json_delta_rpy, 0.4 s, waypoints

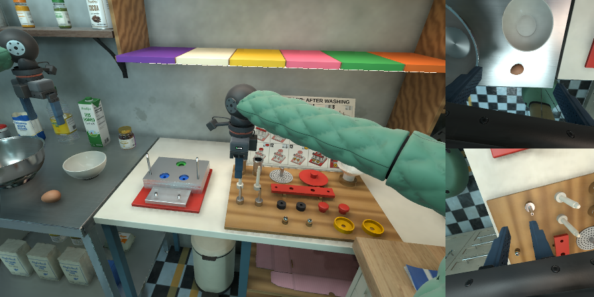R 757 -153 159, 1 0 -100, 98 19 1, 31. L 674 458 270, 0 0 -100, 0 -100 0, 110. Base. Camera 202 -290 551, 83 28 -49, 32 -95 1

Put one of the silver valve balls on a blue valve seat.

{"right": {"position": {"x": -14.6, "y": -149.6, "z": -73.3}, "rotation": {"roll": -0.1, "pitch": 0.2, "yaw": 0.0}}, "left": {"position": {"x": 0.1, "y": -0.1, "z": 0.1}}}
